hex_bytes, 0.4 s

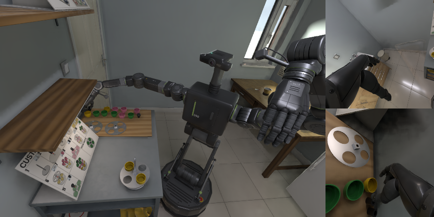R -534 711 956, -30 94 17, -49 0 -87, 40, tips 15 9 125, 15 84 125, 6 44 74, -10 40 66, -21 39 60. L 316 254 322, 0 100 0, 56 0 83, 96, tips 15 12 123, 21 -106 124, 4 -106 125, -13 -107 122, -28 -104 102. Base. Camera 783, 5 56 83, 100 -9 0

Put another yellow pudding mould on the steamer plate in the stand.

87E80F9577EF8207EAA807FF8308008007BF8008008008008008008008008008008037FC801800800800000800800800800800800800800800800800800800800800800800800
